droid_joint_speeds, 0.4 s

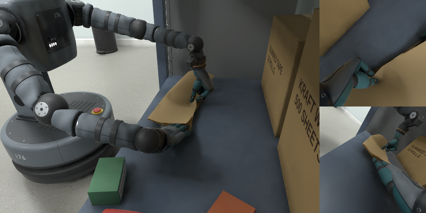R joints 45 16 -30 40 85 -73 -90, 513 -91 191, 3 24 -97, 15 96 24, 31, tips 56 103 75, 25 143 98, 3 155 100, -18 144 98, -40 121 88. L joints 70 18 -74 41 67 -73 22, 555 160 248, -46 0 -89, -89 1 46, 0, tips 17 -39 126, 19 -52 126, 6 -45 63, -10 -43 56, -22 -42 51. Torso joints 153. Camera 674 -609 681, -29 81 -51, 95 29 -7

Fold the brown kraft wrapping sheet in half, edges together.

[0.01, -0.01, 0.00, -0.02, 0.00, 0.00, -0.01, 0.71, 0.000, 0.000, 0.000, 0.009, 0.017, -0.019, 0.000, 0.000, 0.000, 0.004, -0.009, 0.011, 0.000, 0.000, 0.000, -0.03, -0.05, 0.00, -0.10, -0.01, 0.05, -0.05, 1.00, 0.000, 0.000, 0.000, 0.000, 0.000, 0.000, 0.000, 0.000, 0.000, 0.000, 0.000, 0.000, 0.000, 0.000, 0.000, 0.000]
